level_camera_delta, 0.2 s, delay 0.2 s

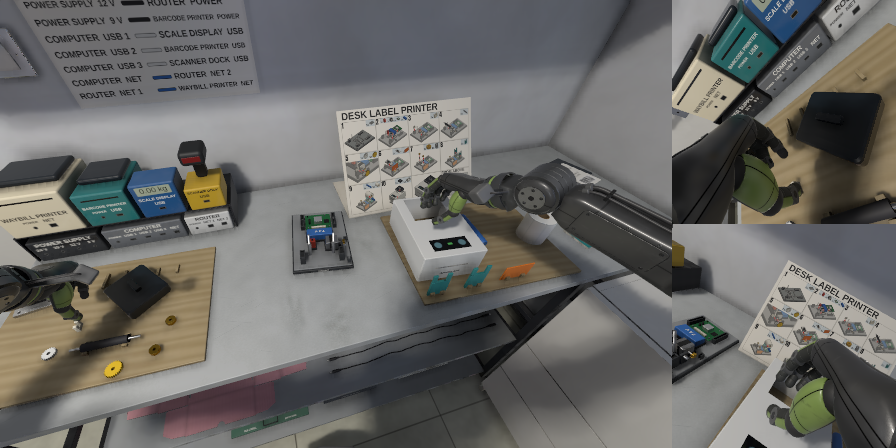R 217 408 471, -31 94 16, -32 -26 91, 30, tips 15 24 124, 21 69 126, 4 69 125, -12 70 122, -28 72 109. L -504 488 285, -15 99 -5, 35 0 -93, 21, tips 15 -22 124, 15 -71 125, 6 -44 75, -10 -40 66, -21 -39 60. Base. Head 0 44. Camera 1380, 0 69 72, 100 0 0

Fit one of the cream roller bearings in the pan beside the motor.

R500500500500500500499t500500500i500500500r500500500l500500500 L472514482497497506501t500501500i500500500m500500500r500500499l499500500 B500500500 E501500
